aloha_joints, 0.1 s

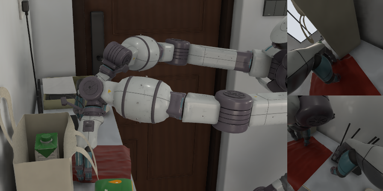R joints 131 19 -82 68 -106 68 -133, 967 47 1042, -3 18 -98, 99 14 -1, 30, tips 21 33 153, 30 83 154, 6 83 155. L joints 131 19 -93 44 59 -102 103, 1011 283 978, 3 -1 -100, -14 -99 0, 50, tips 21 -24 153, 30 -95 155, 6 -93 156. Torso joints 312. Camera 1044 1404 1679, -18 -91 -37, -98 19 1
[2.289, 0.326, -1.627, 0.772, 1.026, -1.781, 1.795, 0.42, 0.021, -0.024, 0.153, 0.030, -0.095, 0.155, 0.006, -0.093, 0.156, 2.282, 0.335, -1.439, 1.188, -1.852, 1.179, -2.329, 0.25, 0.021, 0.033, 0.153, 0.030, 0.083, 0.154, 0.006, 0.083, 0.155, 0.312]

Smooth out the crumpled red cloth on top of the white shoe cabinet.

[2.308, 0.342, -1.613, 0.799, 1.026, -1.787, 1.772, 0.42, 0.021, -0.024, 0.153, 0.029, -0.093, 0.154, 0.006, -0.093, 0.155, 2.282, 0.337, -1.439, 1.191, -1.852, 1.179, -2.327, 0.25, 0.021, 0.032, 0.153, 0.030, 0.082, 0.155, 0.006, 0.083, 0.155, 0.312]
